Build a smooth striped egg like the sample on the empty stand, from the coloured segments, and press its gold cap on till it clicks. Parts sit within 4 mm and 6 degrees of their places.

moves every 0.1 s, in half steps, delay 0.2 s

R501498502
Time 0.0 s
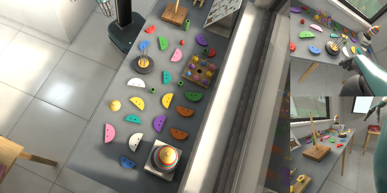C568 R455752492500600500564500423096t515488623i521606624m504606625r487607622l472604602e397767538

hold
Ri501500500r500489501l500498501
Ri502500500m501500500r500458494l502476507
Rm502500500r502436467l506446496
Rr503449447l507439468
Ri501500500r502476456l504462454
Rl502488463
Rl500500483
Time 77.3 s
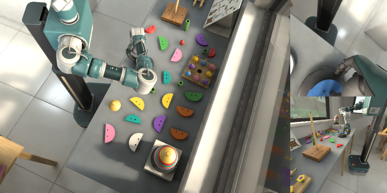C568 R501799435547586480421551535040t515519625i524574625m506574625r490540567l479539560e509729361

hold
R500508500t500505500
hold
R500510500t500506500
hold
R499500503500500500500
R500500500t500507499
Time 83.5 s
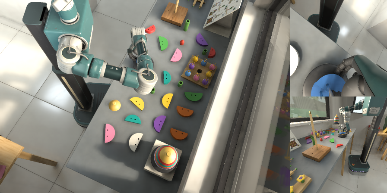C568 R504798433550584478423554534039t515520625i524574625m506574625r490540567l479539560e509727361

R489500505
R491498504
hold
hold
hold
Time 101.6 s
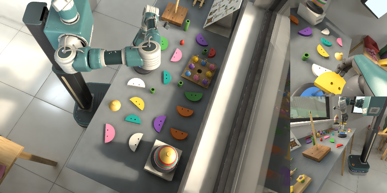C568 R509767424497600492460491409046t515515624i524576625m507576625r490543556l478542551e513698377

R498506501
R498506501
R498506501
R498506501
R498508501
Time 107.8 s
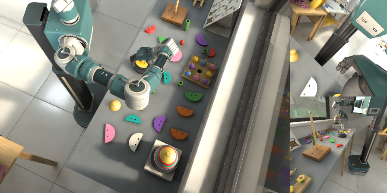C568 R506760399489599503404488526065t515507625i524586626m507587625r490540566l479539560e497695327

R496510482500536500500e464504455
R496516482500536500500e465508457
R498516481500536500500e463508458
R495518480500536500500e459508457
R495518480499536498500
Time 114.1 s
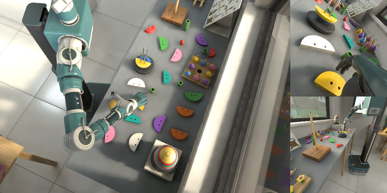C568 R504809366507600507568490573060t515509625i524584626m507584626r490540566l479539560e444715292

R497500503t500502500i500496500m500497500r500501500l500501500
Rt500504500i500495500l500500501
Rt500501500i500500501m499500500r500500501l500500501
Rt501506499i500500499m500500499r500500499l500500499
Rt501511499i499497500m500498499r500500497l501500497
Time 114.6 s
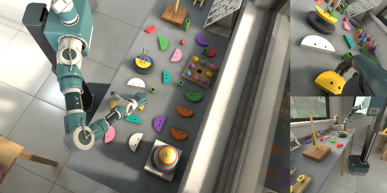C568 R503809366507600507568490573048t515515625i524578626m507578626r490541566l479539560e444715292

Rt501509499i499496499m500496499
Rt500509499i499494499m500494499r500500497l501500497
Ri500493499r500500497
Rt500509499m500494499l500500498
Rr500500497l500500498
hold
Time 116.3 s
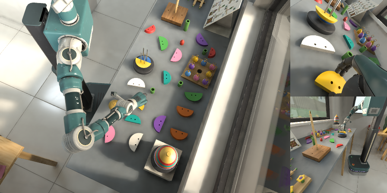C568 R503809366507600507568490573046t515517624i523578626m506578625r490543556l478542551e444715292

R497458503t501509499i500495500m500496500
R498446505t500506499
R498432514498498501500t500504500i500498500r500500501l500500501
R500422524t500502499i500499499m500496499r500500502l501499502
R504426542500494500500m500497499r500499503l501499503
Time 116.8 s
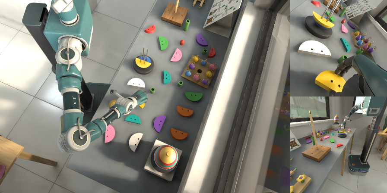C568 R503801366507600507568490573040t515521624i523574626m507577626r490543556l478542551e440712291

R505436559500492500500t500502500i500501500r500499504l501499503
R507442567500490500500t500501500m500499499r500499504l500499503
R508444571500490500500r500499503l500499503
R510444570500490500500m500498500r500499503l500499503
R509444568502492499500t500501500m500498500
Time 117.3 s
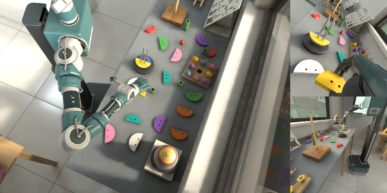C568 R505782377506600507564491577042t515519624i523575625m507576625r490541560l479540554e444708291

R507444569502492499500r500500502
R507444569500490500500l500500501
R506448570500490500500t500501500m500499500
R506450572502490499500r500500501
R508460575502490499500
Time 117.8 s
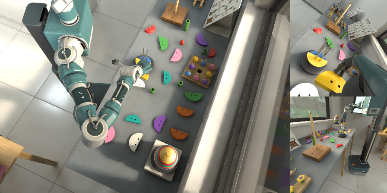C568 R508767396505600507557491582042t515519624i523575625m507576625r490541564l478539557e463703297

R511470581500490500500
R510482585500488500500t500499500r500500501l500500501
R497500499500500500500
hold
Rl501500501
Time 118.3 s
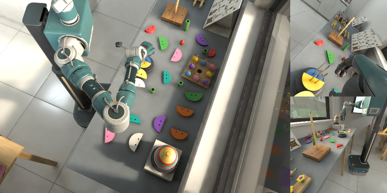C568 R511757418504600508547491588041t515519624i523575625m507576625r490541565l478539558e482699309

hold
hold
R499502503499496498500t500499500i500501500m500501500
R497504497503490497500t500493500i500507500m500506500
R494504492505484496500t500488500i500512500m500512500
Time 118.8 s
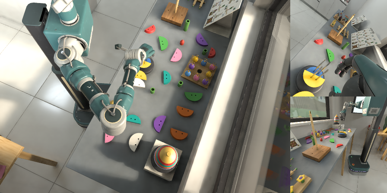C568 R510758412505600508550490586042t515518624i523575625m507575625r490541566l479539560e479700307

R495506489505480496500t500485500i500515500m500515500
R495508489506474493500t500489500
R495510489506468493500e477500484
R494512487507468492500
R496510486507468492500
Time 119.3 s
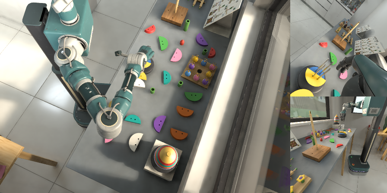C568 R509759409507599513535485593071t515504624i523590626m507590626r490541566l479539560e474701304

R493512485507466492500
R496510486507466492500
R496510486507466492500
R496508486507466490500
R496508486507466490500
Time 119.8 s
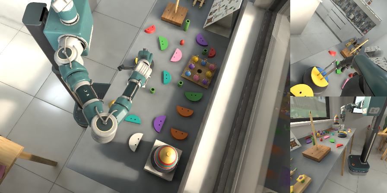C568 R508763405508597522504477597075t515502624i523592625m507592626r490541566l479539560e469705300

R494510487507466492500
R496510486507466492500
R496510486507466492500
R496510486507468492500e506514504
R494512487507468492500e509510505
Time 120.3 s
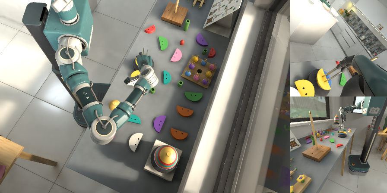C568 R508765401507594532471471591075t515502624i523592625m507592626r490541566l479539560e468712300

R497510488507466492500
R496510486507466492500
R496512486507466492500
R498516490507468492500
R500522496507468490500
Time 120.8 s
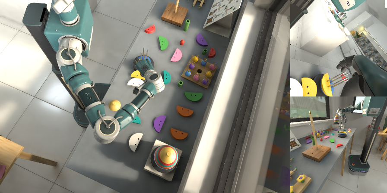C568 R507768397503591541442468575075t515502624i523592625m507592626r490541566l479539560e470716302

R501530502505466491500
R504544509506466493500e538520531
R507554516507468492500e542524538
R510562522507468492500e542532544
R511568524505468491500e545538550
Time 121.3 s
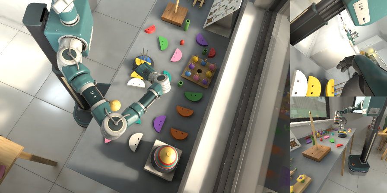C568 R507775396496588547420469551075t515502624i523592625m507592626r490541566l479539560e478721307

R512570525505466491500e545538554
R510568526507468490500e539538557
R506564523506476493500e528534547
R500558515503486497500e517530536
R496546511e508522523
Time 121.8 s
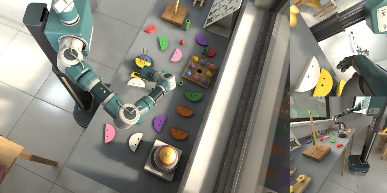C568 R510793402487585551406473521075t515502624i523592625m507592626r490541566l479539560e489731321

R495532509499498498500
R495516504
R499504503
hold
hold
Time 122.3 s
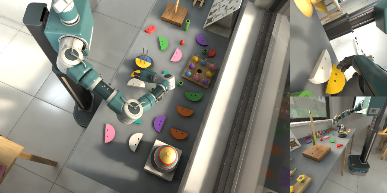C568 R510805405484585551404474514075t515502624i523592625m507592626r490541566l479539560e492737327

hold
R495502502
R495506502
R494508505
R494508505
R493504503
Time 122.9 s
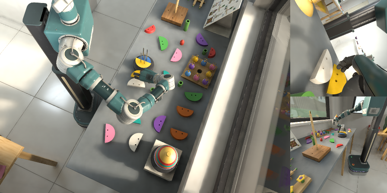C568 R510806405485585551404474514075t515502624i523592625m507592626r490541566l479539560e492737327

R491502504
R489500505
R488500503
R488500503
R489500505
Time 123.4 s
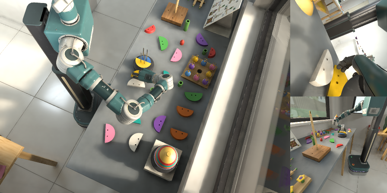C568 R508807406485585551404474514075t515502624i523592625m507592626r490541566l479539560e491738327

R489498505
R489498505
R489500505
R489500505
R491500504
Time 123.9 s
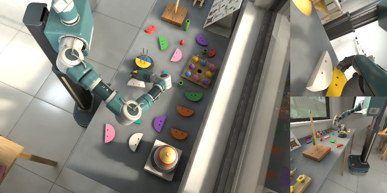C568 R505807407485585551404474514075t515502624i523592625m507592626r490541566l479539560e490738326

R491500504
R488500503
R488498503
R489498505
R490500507
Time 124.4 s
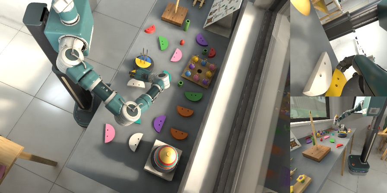C568 R503807407485585551404474514075t515501624i523592625m507592626r490541566l479539560e489739325

R489500505
R489500505
R487498506
R487498506
R489500505
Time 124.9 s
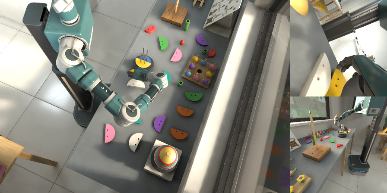C568 R500807408485585551404474514075t515501624i523592625m507592626r490541566l479539560e489739325

R491500504
R493500503
hold
hold
hold
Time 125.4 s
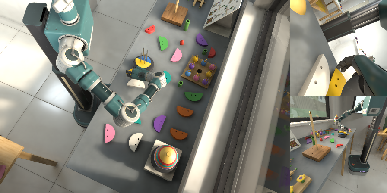C568 R498807409485585551404474514075t515501624i523592625m507592626r490541566l479539560e488739324

R496500502
R493500503e501494497
R489500505
R489500505
R489498505
R489498505
R489500505
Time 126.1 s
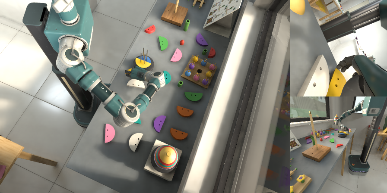C568 R497807410485585551404474514075t515501624i523592625m507592626r490541566l479539560e488739324

R489500505
R489500505
R489500505
R488500503
R488500503
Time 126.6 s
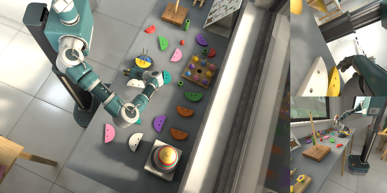C568 R494807410485585551404474514075t515501624i523592625m507592626r490541566l479539560e487739323

R491500504
hold
R497498503
hold
hold
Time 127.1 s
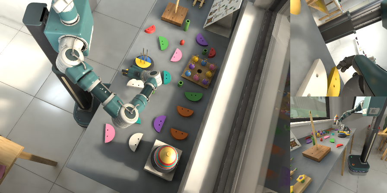C568 R492807411485585551404474514075t515502624i523592625m507592626r490541566l479539560e487739323

hold
R495498502
R493498503
R491498504
R491500504
R489500505
R489500505
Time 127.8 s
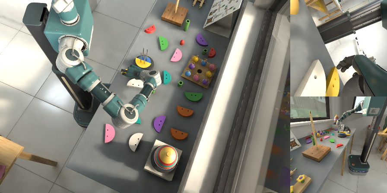C568 R491807411485585551404474514075t515501624i523592625m507592626r490541566l479539560e487739323

R491500504
R491500504
R489500505
R490500507
R492498506
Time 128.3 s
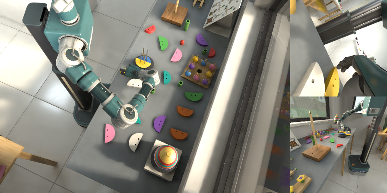C568 R488807412485585551404474514075t515501624i523592625m507592626r490541566l479539560e486740322

R492498506
R493500503
R495500502e502494499
hold
hold
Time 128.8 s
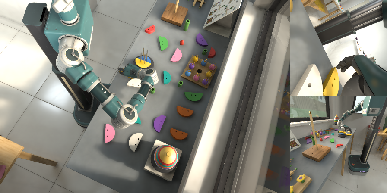C568 R487807413485585551404474514075t515501624i523592625m507592626r490541566l479539560e486740322

hold
R495500504
R491500504
R491500504
R491498504
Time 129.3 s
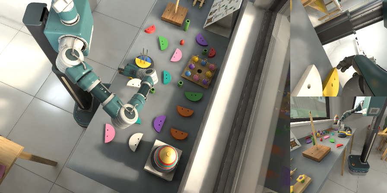C568 R486807413485585551404474514075t515501624i523592625m507592626r490541566l479539560e486740322

R492498506
R492500506
hold
hold
R500496500
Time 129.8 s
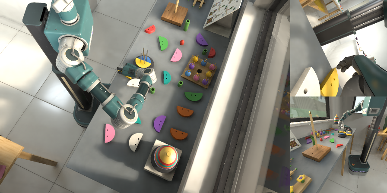C568 R484807414485585551404474514075t515501624i523592625m507592626r490541566l479539560e486740322

R504492498
R504486500
R501484502
R498488501
R498496501
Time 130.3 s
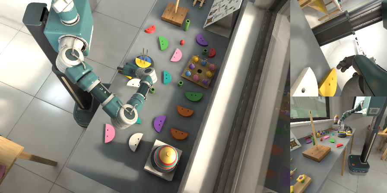C568 R485804414485585551404474514075t515502624i523592625m507592626r490541566l479539560e486739322

hold
hold
R496488502t500505500i500495500m500495500
R496474500500502500500
R494464496497506499500t500505500m500495500
R493462494496512500500t500502500i500499500m500499500e488472475
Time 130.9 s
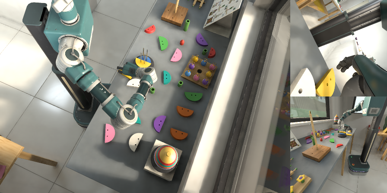C568 R485803414485585551404474514074t515502624i523591625m507591626r490541566l479539560e486738321

R495472498495522498500t500506500i500497500m500497499r500500499l500500499e482474471
R492484502493530499500t500501500i500499500m500499500r500500501l500499500e477482469
R490490502491534500500t500505500i500497500m500497500r500500499l500500499
R492492502491534500500t500499500i501500500m500500501r500500501l500500501
R492492502492532502500
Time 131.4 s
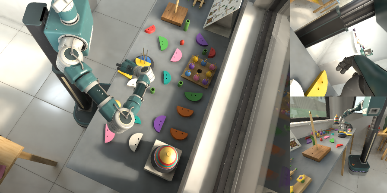C568 R484795413494587549408476530061t515509624i523585625m506585625r490541565l479539559e482732314

R492492502490532502500i500501500m500501500
R493490503490534502500
R491490504492534502500
R492492502492534502500e484478483
R492492502491532504500
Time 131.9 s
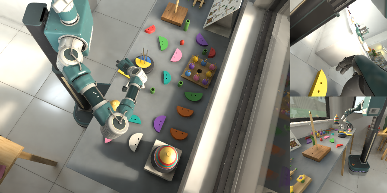C568 R483793412507591541423479560062t515509624i524585625m507585626r490541566l479539560e476729308

R493492503492532506500
R493492503494534505500
R493494503493534503500
R494496505494532505500
R497498508494532507500
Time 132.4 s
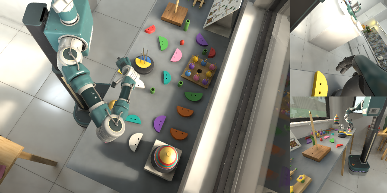C568 R481791412514594530446482582062t515509624i524585625m507585625r490541566l479539560e473724304

R499500507493534508500
R499504507493534508500
R500506509494534507500
R502506510496534506500
R502506510496534506500
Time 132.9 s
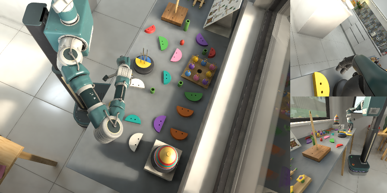C568 R481791413516597519475485596062t515509624i524585625m507585625r490541566l479539560e471726304

R502508510495534509500
R502508510497534508500
R502508510499532507500
R502506508499534507500
R502506508498534510500
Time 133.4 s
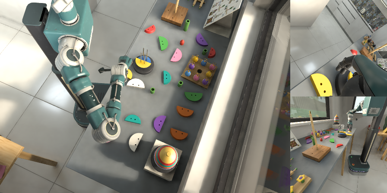C568 R482793415514599511508488599062t515509624i524585625m507585625r490541566l479539560e467736305

R502508510500534509500e494528511
R504508509500532509500e494528511
R502508508500532509500e490530511
R501510506501528506500
R500516504500522504500
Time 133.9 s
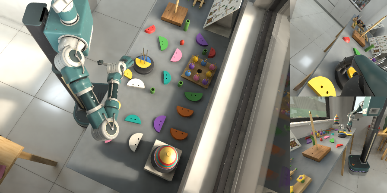C568 R483795416507600507539491592062t515509624i524585625m507585625r490541566l479539560e465745309

R500522504499512503500
R499524503500504500500
R498518501
R498506501
hold
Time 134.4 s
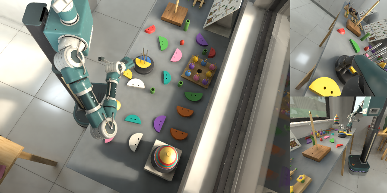C568 R484800417504600506554493584062t515509624i524585625m507585625r490541566l479539560e462752311

hold
R499502503
R498506501
R498508501
R500510500
R500510500
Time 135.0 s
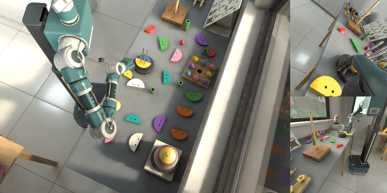C568 R484802417504600506554492584062t515509624i524585625m507585625r490541566l479539560e461752311

R500510500
R498510501
R498510501
R498510501
R499510503
